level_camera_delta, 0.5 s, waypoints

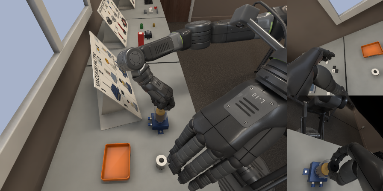R 54 471 375, 0 100 0, 93 0 -36, 25, tips 14 27 124, 24 67 126, 6 67 125, -10 43 56, -22 42 51. L 95 257 111, 0 100 0, 91 0 42, 96, tips 15 12 123, 21 -106 124, 4 -106 125, -13 -107 122, -28 -104 102. Camera 1457, -2 74 67, 100 3 0

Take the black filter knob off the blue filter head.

R500501501500499500485t503523492i497487496m500489496r500500500l500500500 L500500501
